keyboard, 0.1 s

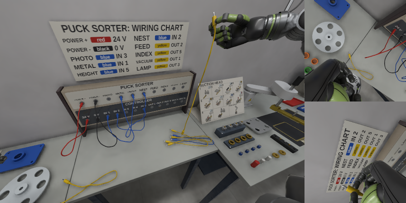R 191 0 427, -98 -19 -1, -11 50 86, 1, tips 17 34 107, 19 54 110, 6 45 62, -10 44 56, -22 42 51. L -381 282 138, 85 49 21, 53 -82 -23, 14, tips 17 -26 106, 17 -68 108, 7 -44 74, -10 -40 66, -21 -39 59. Base. Head -17 36. Camera 609, 0 59 81, 100 0 0

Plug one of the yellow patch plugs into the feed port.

R> x1
